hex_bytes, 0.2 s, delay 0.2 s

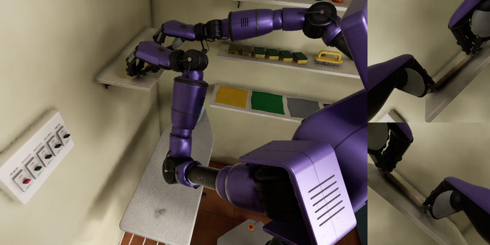R -129 607 1232, -58 79 21, -79 -61 10, 0, tips 28 72 218, 38 96 222, 6 91 220, -22 88 213, -48 92 191. L -208 594 995, -59 78 23, 66 62 -42, 0, tips 25 -67 219, 37 -90 220, 7 -86 219, -22 -88 213, -49 -92 191. Camera 2089, 1 69 73, 100 -2 0

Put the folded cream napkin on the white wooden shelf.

8117C57F68398107FCFFF80080080080080080080080080080080080080080080080C8247FE7E07FC7FEFFF800800800800800800800800800800800800800800800
